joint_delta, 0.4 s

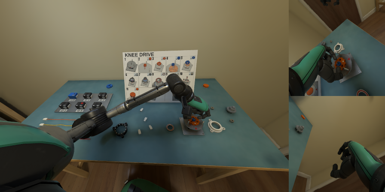R joints 113 119 -121 135 -1 -27 54, 455 -438 132, 61 -34 -71, 79 23 57, 22, tips 17 21 107, 17 73 108, 6 44 75, -10 40 66, -22 39 59. L joints 53 20 -51 105 58 -76 -9, 453 -68 61, 2 -5 -100, -32 95 -5, 14, tips 18 -26 106, 18 -66 108, 7 -44 63, -10 -43 56, -22 -42 51. Torso joints 242. Base. Head 22 36. Camera 136 33 450, 67 30 -68, 37 -93 -5

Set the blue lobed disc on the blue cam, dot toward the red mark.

R500500500501500499500500t500500500i500500500m500500500r500500500l500500500 L465634579668552467509521t497513505i497484505m500501510r500502506l501503508 B500500500
